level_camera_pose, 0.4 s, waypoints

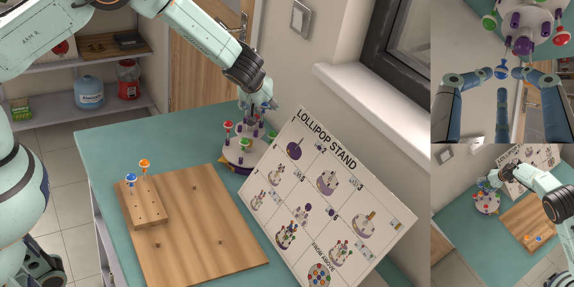R 175 701 1098, 32 74 60, -79 -14 60, 34, tips 0 -25 147, 21 12 146, -22 13 147. Base. Camera 911, 4 61 79, 100 -6 0
R544675524532574560421486560034t500500500i500500500m500500500 B500500500

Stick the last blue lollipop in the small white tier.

R533673515532574560421486559034t500501499
